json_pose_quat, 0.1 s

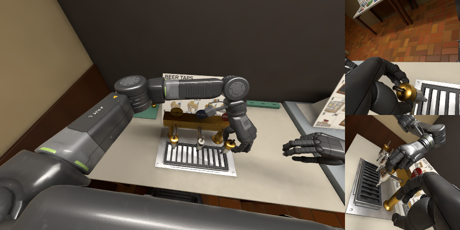R 252 -387 222, 14 38 -91, 31 86 40, 26, tips 15 26 124, 24 67 126, 7 68 126, -10 40 66, -21 39 60. L 281 -196 198, 0 0 -100, 77 64 0, 29, tips 15 -24 125, 24 -68 126, 6 -68 125, -10 -43 56, -22 -42 51. Base. Head 7 52. Camera 76 5 622, 60 8 -80, 12 -99 -1
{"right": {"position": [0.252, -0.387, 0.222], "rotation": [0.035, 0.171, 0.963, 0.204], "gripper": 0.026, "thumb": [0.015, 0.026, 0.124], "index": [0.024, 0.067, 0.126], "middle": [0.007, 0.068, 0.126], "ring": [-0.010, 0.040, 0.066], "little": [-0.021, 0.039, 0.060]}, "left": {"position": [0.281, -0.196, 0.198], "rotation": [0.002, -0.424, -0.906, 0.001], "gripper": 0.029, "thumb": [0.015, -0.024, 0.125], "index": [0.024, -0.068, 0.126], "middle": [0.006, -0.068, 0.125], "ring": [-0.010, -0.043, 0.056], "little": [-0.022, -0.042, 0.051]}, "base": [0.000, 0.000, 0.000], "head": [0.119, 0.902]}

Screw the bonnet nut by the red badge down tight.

{"right": {"position": [0.252, -0.387, 0.221], "thumb": [0.015, 0.025, 0.124], "index": [0.024, 0.066, 0.126]}, "left": {"position": [0.281, -0.196, 0.199], "rotation": [0.002, -0.423, -0.906, 0.000], "gripper": 0.036, "thumb": [0.015, -0.020, 0.125], "index": [0.025, -0.071, 0.126], "middle": [0.006, -0.071, 0.125], "little": [-0.021, -0.042, 0.051]}, "head": [0.116, 0.902]}
